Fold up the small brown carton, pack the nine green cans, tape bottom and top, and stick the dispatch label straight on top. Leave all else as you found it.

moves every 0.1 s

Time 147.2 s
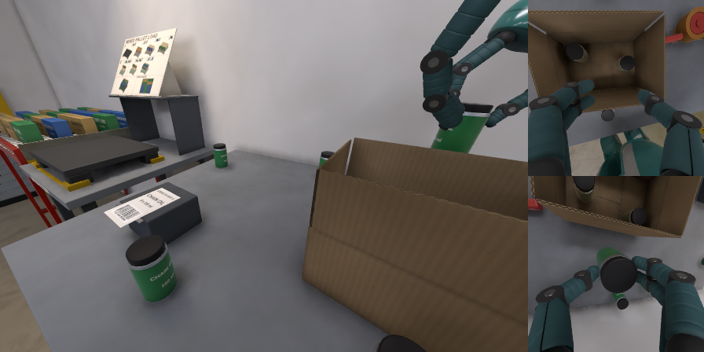C526 R582508328470595503412471538042t500470645i512528646m488530646e618447254 L548503289526596508570487430058t500538646i512463646m488463647e461465285 E500526

R480469490 L442512496498475501500
R480472489500500501500 L441515498498477501500
R478472489 L441516501498477501500
R476474489501500501500 L441515504499477502500
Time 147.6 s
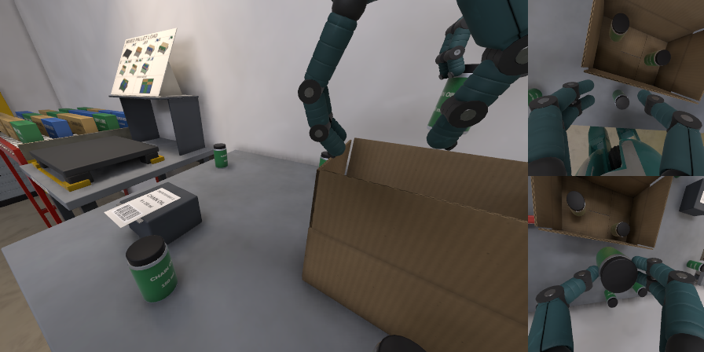C526 R572494323469595504413470538042t500470645i512528646m488530646e618442252 L519509289520597516592486464058t500538646i512463646m488463647e438469288 E500526

R475476488 L441513506499478502500
R474478486500500502500e497488497 L442511507499479502500e452510492
R472481485 L442509509499479502500
R470486485501499501500 L442508510499478503500
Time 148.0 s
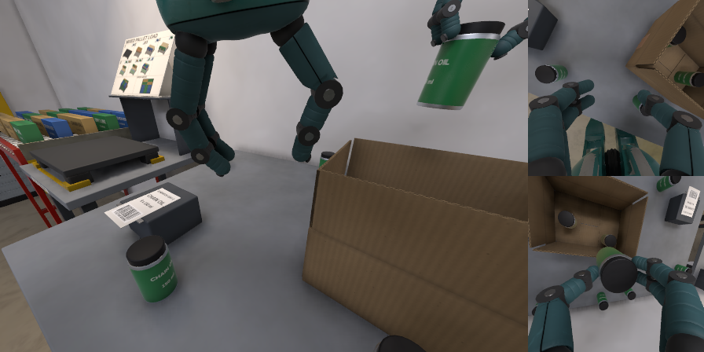C526 R560485317467594505413468537042t500470645i512528646m488530646e617437250 L493513292512597521599488496058t500538646i512463646m488463647e416473284 E500526

R469491484501499501500 L442507511499478503500
R469498483 L442508511499478503500
R470505483500499501500 L442510511499477504500
R475516486500499502500 L446517510498475505500
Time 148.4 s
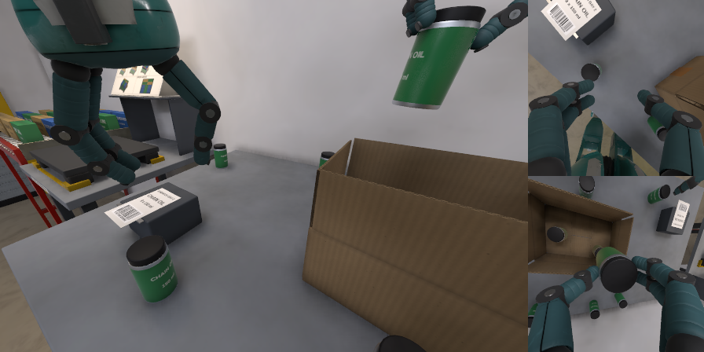C526 R546486310466594506413466536042t500470645i512528646m488530646e616435251 L468518297500598521595493531058t500538646i512463646m488463647e397473276 E500526

R482525490500499502500e500503502 L452523508498474505500
R491526494 L468527505499477505500
R496520497 L484526502499483504500
R500512499 L495517501499491502500
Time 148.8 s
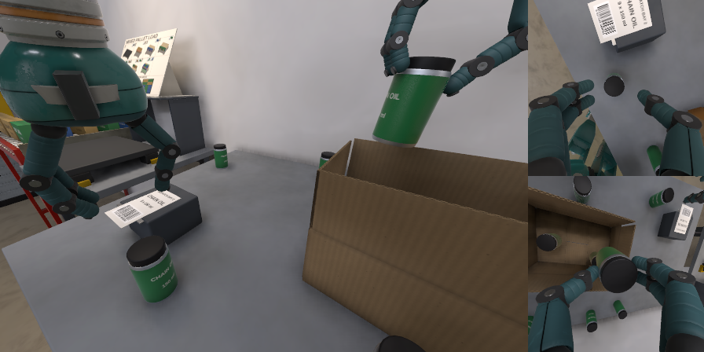C526 R542496308465593505413465535042t500470645i512528646m488530646e616438252 L455529299489598517581499558058t500538646i512463646m488463647e390478271 E500526

L499506500
L500500500
hold
R499503499 L500501500t500504500i500496500m500496500
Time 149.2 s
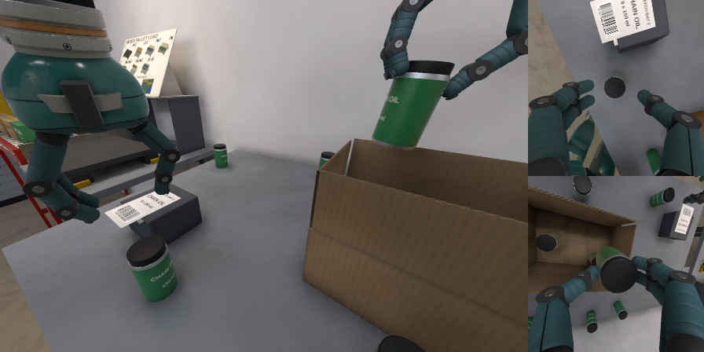C526 R542496308465593505413465535042t500470645i512528646m488530646e616438252 L455529299488598517581499559058t500538646i512463646m488463647e390478271 E500526

R499517498500499500500 L501507498
R498533496500497500500 L502515497
R497544498 L503523496
R497546501e498514510 L503528495
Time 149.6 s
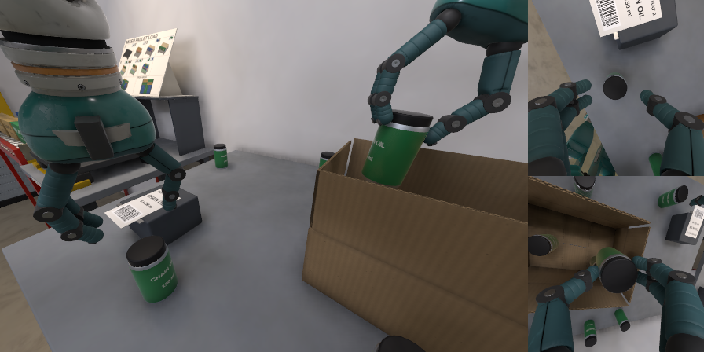C526 R541512307465593504412465533042t500470645i512528646m488530646e616443254 L456537298488598517581500559065t500542645i512460646m488460647e390482271 E500526

R497546501e497513510 L502530496
R497543501e497515510 L501530498
R498538501e497515510 L500525500
R499535501e497515509 L500519500
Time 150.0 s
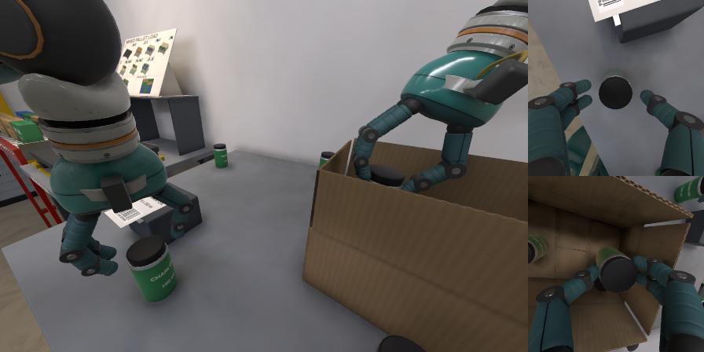C526 R540530308465593504412465533042t500470645i512528646m488530646e615449259 L457549297488598517581500559065t500542645i512460646m488459647e391489270 E500526

R500534501e497515508 L500510499
R499531501e497514507 L500502500
R499530500e496514508
R500527500e496512507
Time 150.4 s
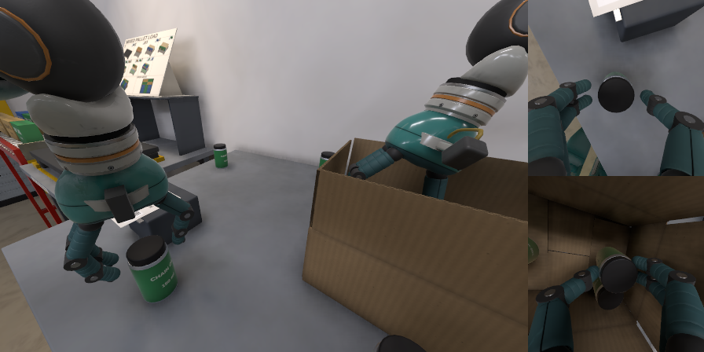C526 R540542308465593504412465533042t500470645i512528646m488530646e613456263 L457550297488598517581499559065t500542645i512460646m488459647e391490269 E500526

R500521500
R500516500
R500509500
hold
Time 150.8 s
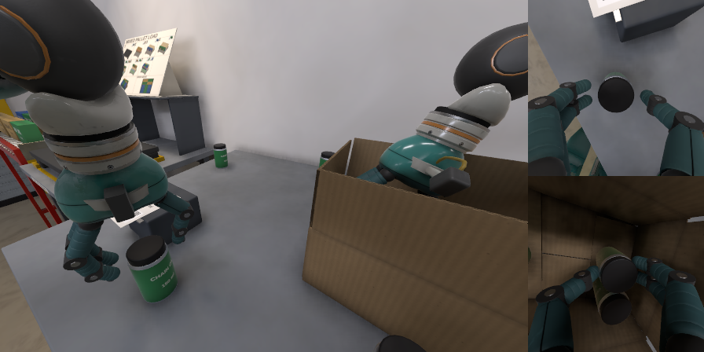C526 R540550308465593504412465533042t500470645i512528646m488530646e612459265 L457550297488598517581499559065t500542645i512460646m488459647e391490269 E500526

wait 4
R500498500
hold
hold
hold
R500500500t500507498i500495499m500494499 Lt500492500i500508500m500508500
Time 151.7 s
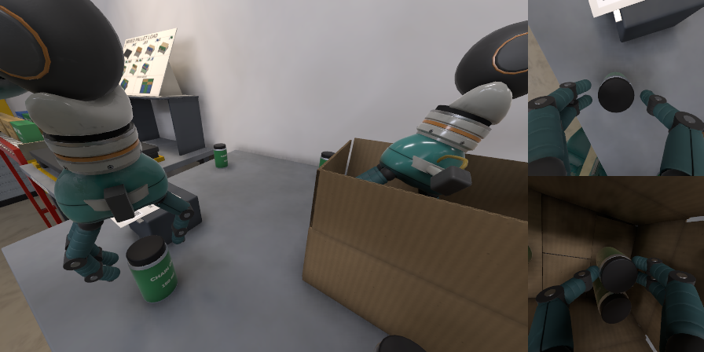C526 R540549308465593504412465533042t500470645i512528646m488530646e612459265 L457550297488598517581499559065t500542645i512460646m488459647e391490269 E500526

Rt500499500i500499500m500499500 Lt500488500i500512500m500512500
Rt500499500i500502500m500502500 Lt500488500i500512500m500512500
R500500500t500498500i500503500m500503500 Lt500497500i500502500m500502500
Rt500497500i500504500m500504500 Lt500492498i500506499m500506499
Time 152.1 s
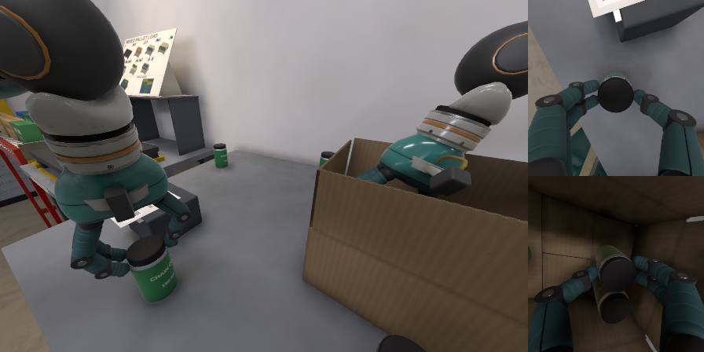C526 R540550308465593504412465533046t500467645i512530646m488532647e612459265 L457550297488598517581499559044t500531646i512470647m488470647e391490269 E500526

Rt500494500i500507500m500506500 Lt500486496i500509497m500510497
Rt500495500 Lt500483495i500513497m500513497
Lt500485496i500511498
Lt500484496i500512498m500513497
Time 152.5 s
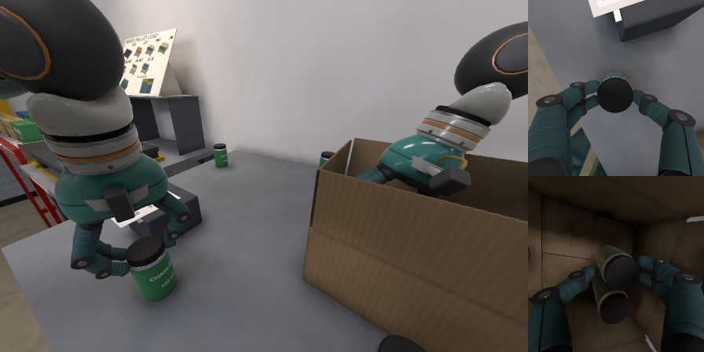C526 R540550308465593504412465533057t500463645i512536646m488537647e612459265 L457550297488598517581499559040t500529645i512472646m488471646e391490269 E500526

Lt500485496i500511498
R501494499 L500492500t500486497m500512498
R502483498 L500478500t500487497i500510498m500511498
R503470498 L503466500499503502500t500488497i500510498m500510498
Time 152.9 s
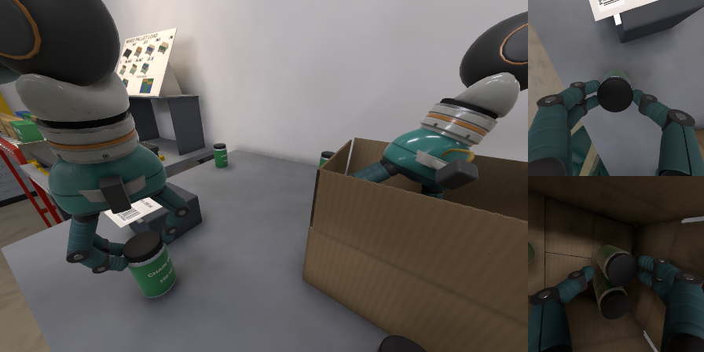C526 R540546308465593505412465533058t500462645i512537646m488538647e613457263 L457546297488598517581499559040t500529645i512472646m488472646e391488270 E500526

R504460497m500499500 L508461499496509505500t500489497i500509498m500509498e513474514
R505454497 L515461498495513507500t500490497i500508498m500508498e521464520
R504452497 L521463498495513507500m500507498e526458521
R504453497 L526467497496512505500t500491498i500507499m500507499e530457519
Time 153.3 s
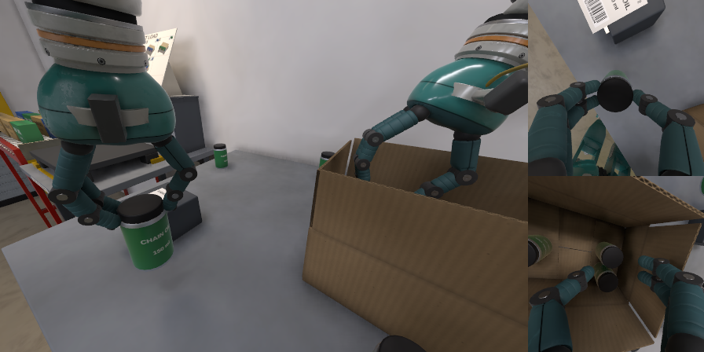C526 R542530307465593505412465533058t500462645i512537646m488537647e616449257 L461532296483598514588508547040t500529645i512472646m488472646e399474277 E500526

R504452498 L529468497497511504500e533459516
R506456499501507502500 L531470497497510504500e535464513
R509464500502518506500 L532471498498509504500e536467510
R516474502502526509500 L533472499499508503500i500507498e535468506
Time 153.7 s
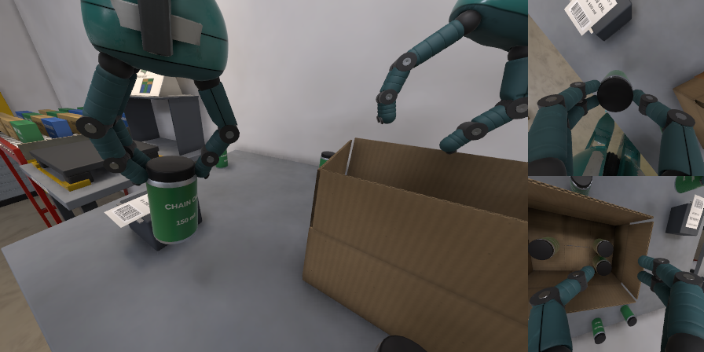C526 R545508306462592511419461543058t500462645i512537646m488537647e621442248 L476516295478597513594517530040t500529645i512472647m488472647e414457283 E500526

R524482504502529510500 L534474499499508502500t500492498m500506499e535469503
R531488506503529510500 L534474500499507501500e534474502
R537493507502529509500 L534475500499507501500i500506498e534480501
R542498509502529508500 L535475501500507501500e535476497
